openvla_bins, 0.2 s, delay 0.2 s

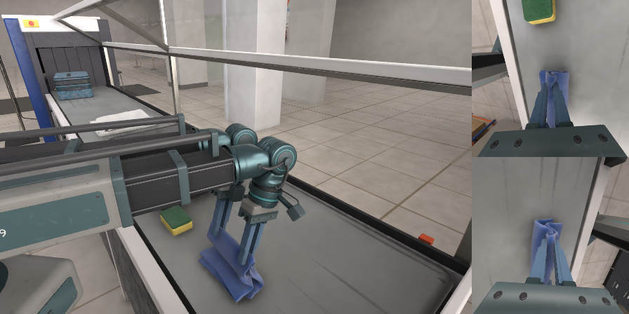R 23 220 586, -23 94 24, -74 -2 -67, 12. L -44 183 667, -23 94 24, 74 1 67, 10. Camera 529, -1 -91 -42

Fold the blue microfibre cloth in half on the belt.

134 126 132 128 128 128 27 134 126 133 128 128 128 23
